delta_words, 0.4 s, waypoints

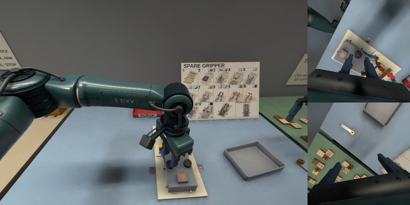R 575 312 339, 0 100 0, -85 0 53, 110. L 51 353 233, 1 100 -1, -44 1 90, 34. Base. Camera 444, 0 54 84, 100 0 0

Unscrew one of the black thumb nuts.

R right 0 L right 1 down 30 near 2 tipaway 0 B500500500
